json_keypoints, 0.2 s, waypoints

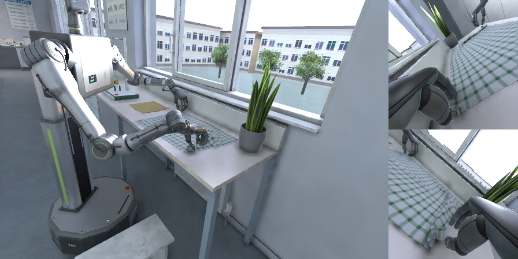R 713 -130 905, 20 20 -96, 54 79 28, 28, tips 18 32 148, 25 78 149, 5 78 149, -15 79 145, -32 81 130. L 536 525 873, 17 -12 -98, -80 56 -20, 24, tips 18 -35 148, 25 -77 149, 5 -77 149, -15 -77 145, -32 -80 130. Camera 738 -1000 1380, -4 91 -41, 99 8 9
{"right": {"points": [689.6, -154.3, 1019.6, 700.2, -148.9, 897.8, 726.5, -110.8, 911.4], "thumb": [17.6, 32.4, 148.2], "index": [24.9, 78.4, 149.3], "middle": [4.7, 78.4, 148.8], "ring": [-15.0, 79.0, 144.9], "little": [-32.3, 81.1, 129.6]}, "left": {"points": [515.7, 539.2, 990.3, 518.0, 537.6, 868.3, 553.6, 512.6, 877.4], "thumb": [18.0, -34.6, 147.9], "index": [25.1, -76.5, 149.2], "middle": [5.2, -77.0, 148.8], "ring": [-14.9, -77.1, 144.8], "little": [-32.5, -79.6, 130.2]}}

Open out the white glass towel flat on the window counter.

{"right": {"points": [697.1, -143.7, 1024.6, 699.6, -147.2, 902.2, 714.2, -101.4, 911.0], "thumb": [17.9, 32.2, 148.2], "index": [24.8, 78.4, 149.3], "middle": [4.8, 78.5, 148.8], "ring": [-15.0, 79.1, 144.9], "little": [-32.2, 81.3, 129.6]}, "left": {"points": [516.1, 540.4, 990.2, 518.0, 539.0, 868.1, 554.8, 513.3, 877.5], "thumb": [17.4, -33.5, 148.5], "little": [-33.2, -79.1, 130.0]}}
